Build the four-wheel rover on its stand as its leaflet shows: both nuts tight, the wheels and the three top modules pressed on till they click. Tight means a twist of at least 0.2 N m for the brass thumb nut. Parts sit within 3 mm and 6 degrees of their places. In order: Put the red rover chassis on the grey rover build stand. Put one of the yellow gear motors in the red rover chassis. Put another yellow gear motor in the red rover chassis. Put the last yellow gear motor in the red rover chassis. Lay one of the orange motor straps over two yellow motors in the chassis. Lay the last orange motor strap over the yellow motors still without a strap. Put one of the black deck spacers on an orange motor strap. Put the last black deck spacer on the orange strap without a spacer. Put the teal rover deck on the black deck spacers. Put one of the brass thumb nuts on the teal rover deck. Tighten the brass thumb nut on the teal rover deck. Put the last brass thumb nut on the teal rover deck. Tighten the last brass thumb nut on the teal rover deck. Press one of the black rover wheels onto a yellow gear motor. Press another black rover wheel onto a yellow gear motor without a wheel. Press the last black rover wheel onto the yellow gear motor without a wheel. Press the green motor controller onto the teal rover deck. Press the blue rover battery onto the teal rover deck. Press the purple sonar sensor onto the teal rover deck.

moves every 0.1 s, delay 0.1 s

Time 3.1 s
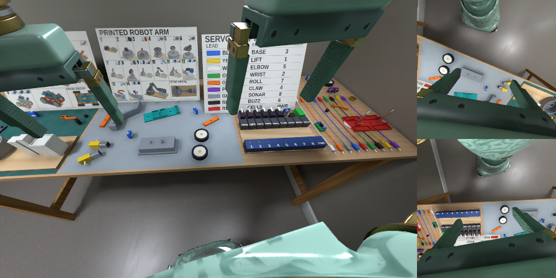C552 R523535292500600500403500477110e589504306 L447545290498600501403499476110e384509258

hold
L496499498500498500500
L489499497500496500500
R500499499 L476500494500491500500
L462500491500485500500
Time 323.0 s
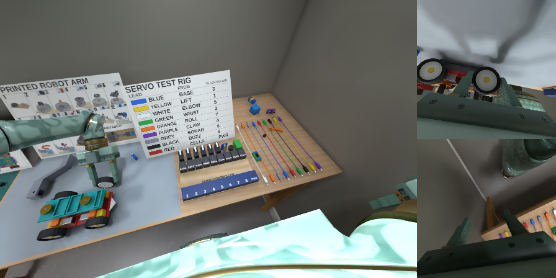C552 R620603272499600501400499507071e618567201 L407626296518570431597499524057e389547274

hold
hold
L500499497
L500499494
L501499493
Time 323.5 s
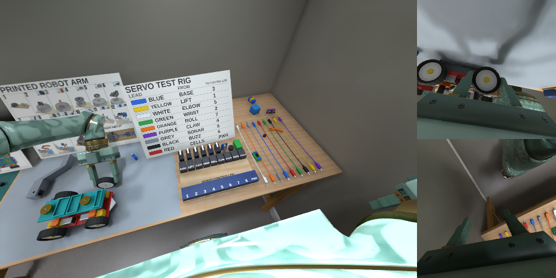C552 R620603272499600501400499507071e617567201 L407626295518570431597499524057e388547273

L501499492
L501499492
L502499493
L502499494
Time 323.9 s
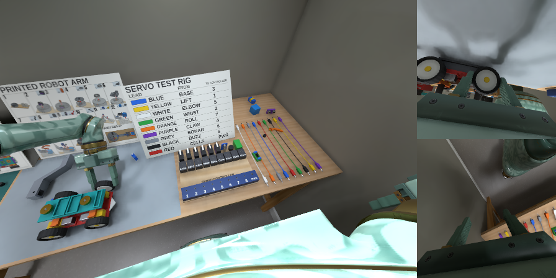C552 R620603272499600501400499507071e618567201 L408626293518570431597499524057e386546271

hold
hold
hold
L500500498
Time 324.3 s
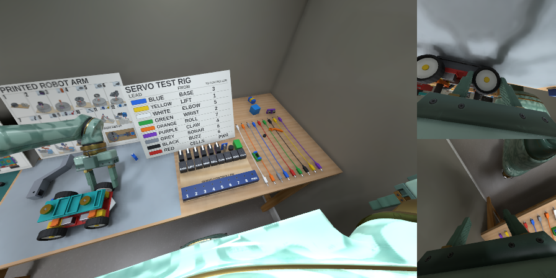C552 R620603272499600501400499507071e618567201 L408626291518570431597499524057e386546271

L500500496
L501500495
L501500494
hold
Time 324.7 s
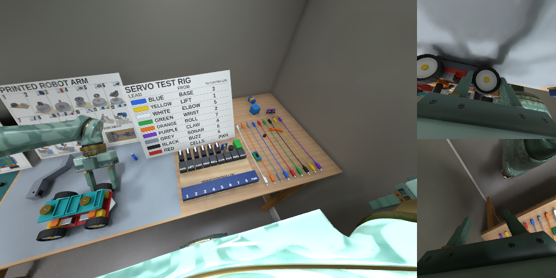C552 R620603272499600501400499507071e618567201 L408626290518570431597499524057e385546270

hold
hold
L500500499
L498500503
hold
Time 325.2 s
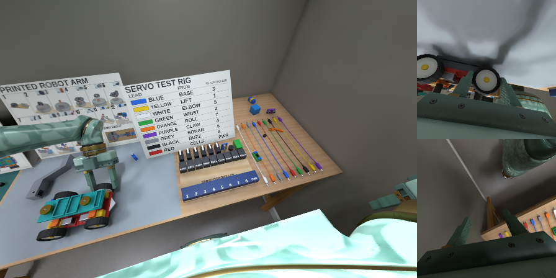C552 R620603272499600501400499507071e618567202 L408626291518570431597499524057e385546271

L499499502
hold
hold
L499499502500501500515
L499499502500501500514
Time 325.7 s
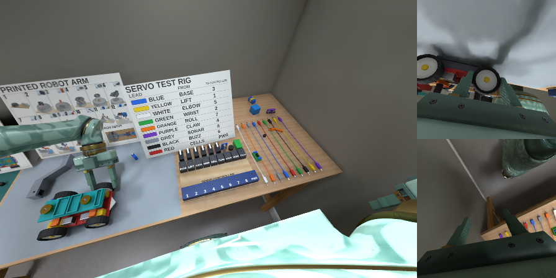C552 R620603272499600501400499507071e618567202 L408626291519570431597499525068e385546271

L500499501
hold
hold
hold
hold
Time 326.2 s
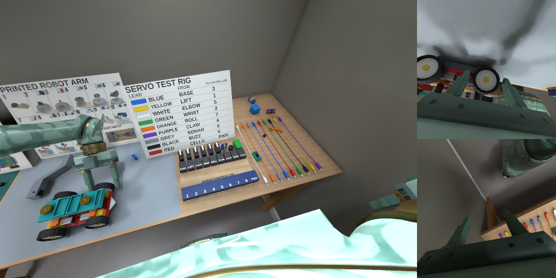C552 R620603272499600501400499507071e618567202 L408626292518570431597499524071e386546271

L499485508
L499469515
L501461513502500501500
L504464506505500502500
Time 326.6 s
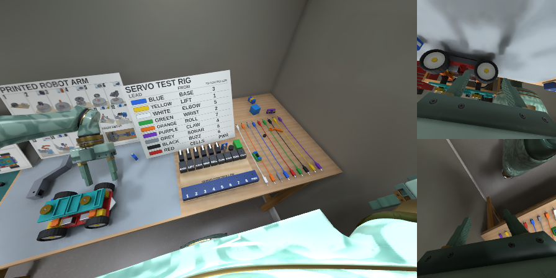C552 R620603272499600501400499507071e617567201 L408615296518571432597499524071e386540272

L513474499513500503500
L523486494521501505500
L530490493527500506500
L535489494531500507500
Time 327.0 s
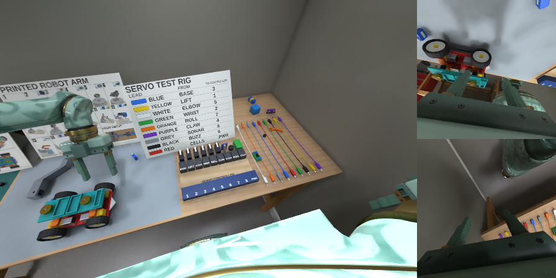C552 R620603272499600501400499507071e618567202 L416607295511588454597500523071e377533261

L537488493532500507500
L536487493530500505500
L527490494522499503500
L517495496514499502500
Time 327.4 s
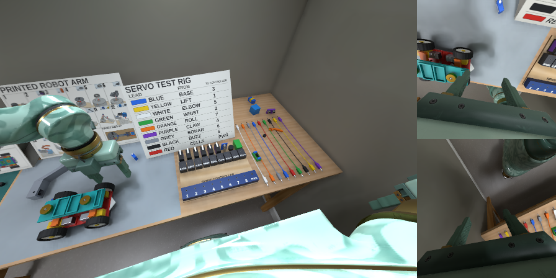C552 R620603272499600501400499507071e617567202 L430603292503600494597499523071e373531254

L507499498506500501500
L502500499
hold
hold
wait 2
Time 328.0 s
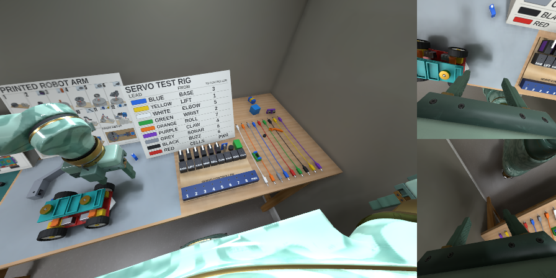C552 R620603272499600501400499507071e618567202 L432602291502600499597498523071e373531254

B501499494
B503499484
B505498472
B507496460
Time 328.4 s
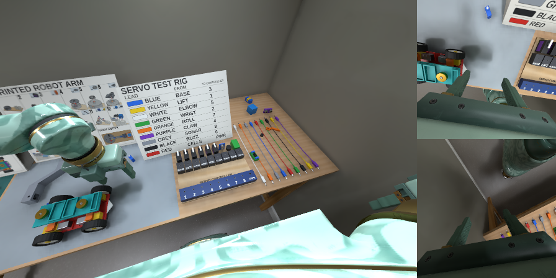C552 R620603272499600501400499507071e618567202 L432602291502600499597498523071e373531254

B508495449
B510494440
B511493433
B512493427
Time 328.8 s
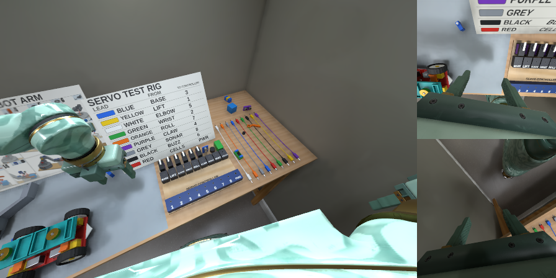C552 R620603272499600501400499507071e618567202 L432602291502600499597498523071e373531254

B512493423
B513492421
B513492421
B513492423
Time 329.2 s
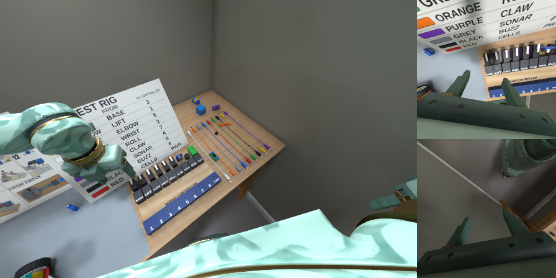C552 R620603272499600501400499507071e617567201 L432602291502600499597498523071e373531254

B512492426
B511493432
B510494439
B509495449
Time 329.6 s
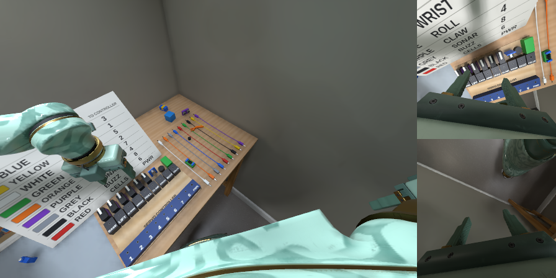C552 R620603272499600501400499507071e617567201 L432602291502600499597498523071e373531254

B507496459
B505497470
B503499481
hold
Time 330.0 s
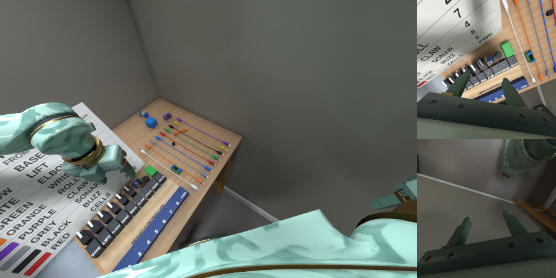C552 R620603272499600501400499507071e617567201 L432602291502600499597499523071e373531254

hold
hold
hold
L507502504500504500500
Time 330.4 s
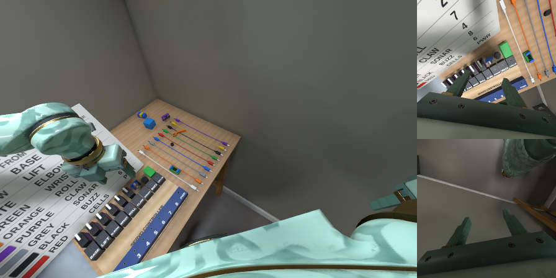C552 R620603272499600501400499507071e617567202 L432602291502600499597498523071e373531254

L514504509500509500500
L526506518500517500500
L537508526500523500500
L545511530500527500500
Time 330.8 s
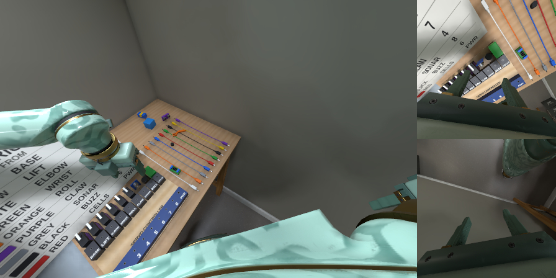C552 R620603272500600501400499507071e618567202 L442605299501600498600499500071e381531266

L547512531501529500480
L544512529501528500500
L539513526501525499500
L527516519501518499500
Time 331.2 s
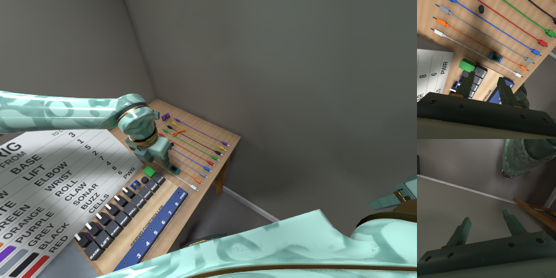C552 R620603272500600501400499507071e617567202 L461610311500600498592499461051e399533282

L515519510501510499500
L505523503501504500500
L501526500
L500521499
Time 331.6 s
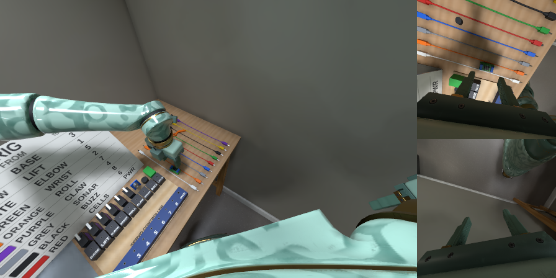C552 R620603272499600501400499507071e618567202 L465620314500600498588499453051e404539285

L499514499
L499507500
L499502500
hold
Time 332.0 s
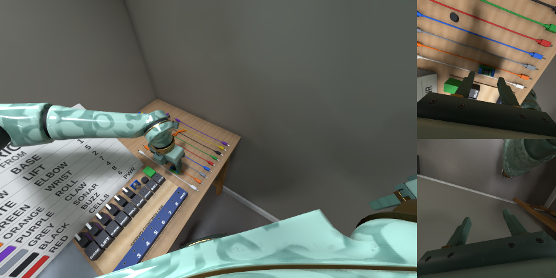C552 R620603272499600501400499507071e618567202 L464624314500600498588499453051e404542285

hold
L500506500
L500513501500501499500
L500518500
L500519500
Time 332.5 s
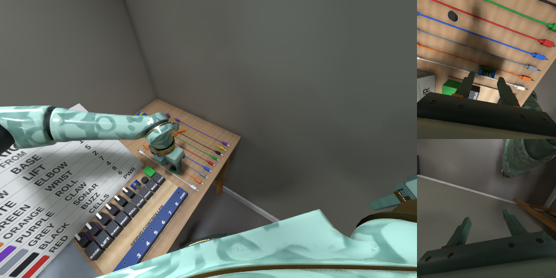C552 R620603272499600501400499507071e617567202 L465628314501600498588498452051e405545285

L500516500
L500510500
hold
L499501500
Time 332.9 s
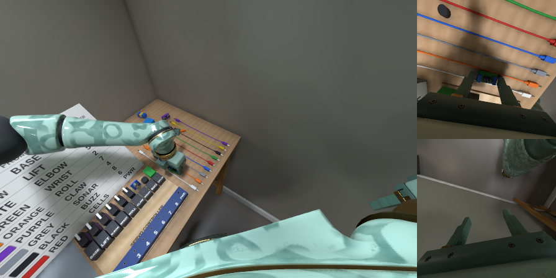C552 R620603272499600501400499507071e617567202 L464634314501600498588498452051e406548285

hold
L500500500500500500483
hold
hold
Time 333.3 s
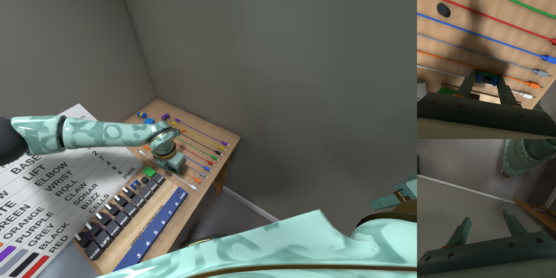C552 R620603272499600501400499507071e618567202 L464634314501600498588498452043e406548285

hold
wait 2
L500489499
L500476499
L500459500
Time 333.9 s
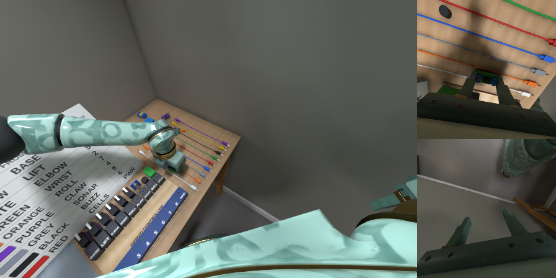C552 R620603272499600501400499507071e618567201 L464629314501600499588498452043e405545285

L500448500
L500445500
L500449501
L500462501
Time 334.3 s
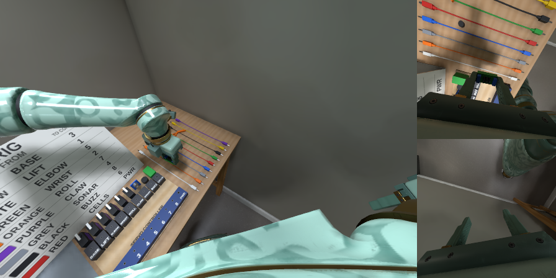C552 R620603272499600501400499507071e617567202 L464607314501600499588498452043e402532284

L500476500
L500489499
hold
hold
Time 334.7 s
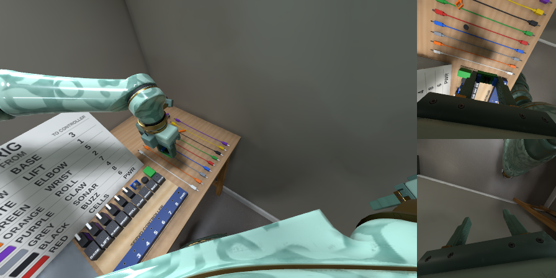C552 R620603272499600501400499507071e617567202 L464601314501600498588498452043e402528283

hold
hold
hold
L501500501
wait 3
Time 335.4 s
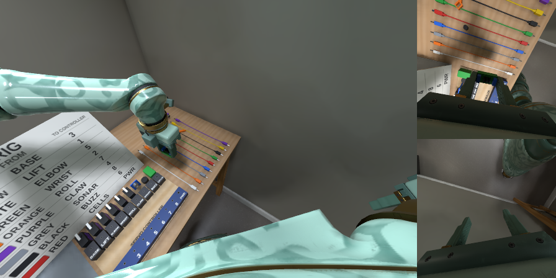C552 R620603272499600501400499507071e617567202 L465601314501600498588498452043e402528283

hold
B500500504
B500501511
B500502521
B500502530
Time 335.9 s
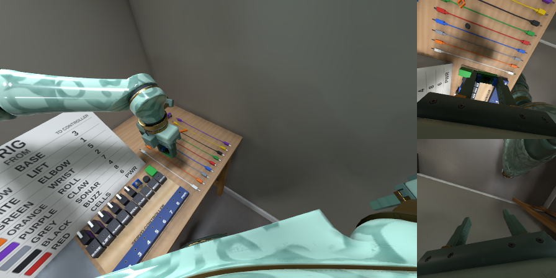C552 R620603272499600501400499507071e617567202 L465601314501600498588498452043e402528283

B499502538
B499503545
B499504553
B499505560
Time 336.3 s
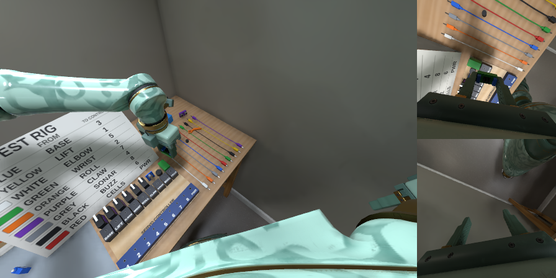C552 R620603272499600501400499507071e617567202 L465601314501600498588498452043e402528283

B499505566
B499505571
B499505575
B499505579
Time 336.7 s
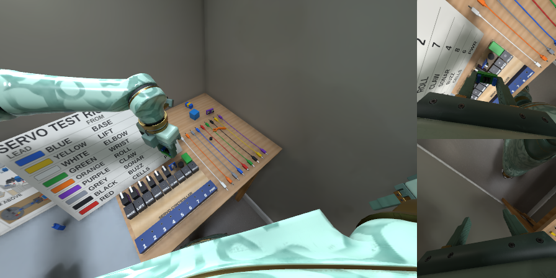C552 R620603272499600501400499507071e617567202 L465601314501600498588498452043e402528283

B499506582
B499506584
B498506584
B498506584
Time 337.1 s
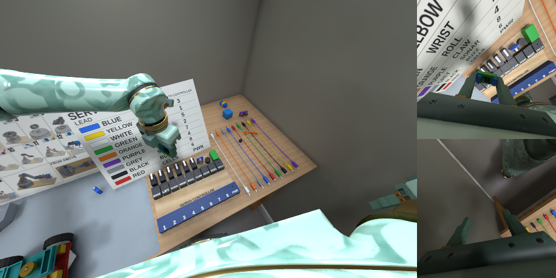C552 R620603272499600501400499507071e618567201 L465601314501600498588498452043e402528283

B499506583
B499506581
B499506577
B499505574
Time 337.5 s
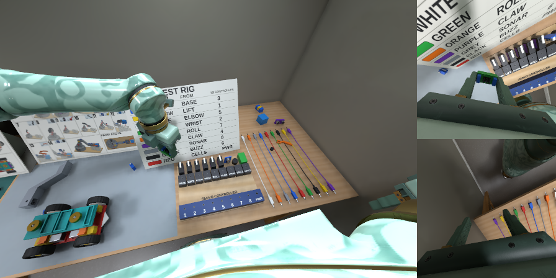C552 R620603272499600501400499507071e618567201 L465601314501600498588498452043e402528283

B499505569
L500500499500500501500 B499505564
B499504557
B499503550
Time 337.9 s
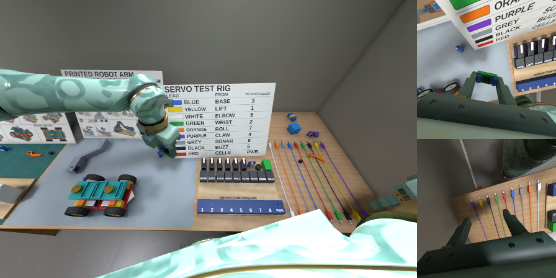C552 R620603272500600501400499507071e618567201 L465601314501600498588499452043e403528283

L501499500 B499503543
B500503535
B500502526
B500501517
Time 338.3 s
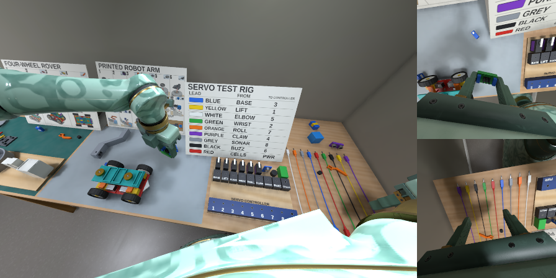C552 R620603272500600501400499507071e618567202 L465601314501600498588499452043e403528283

B500501509
hold
hold
hold
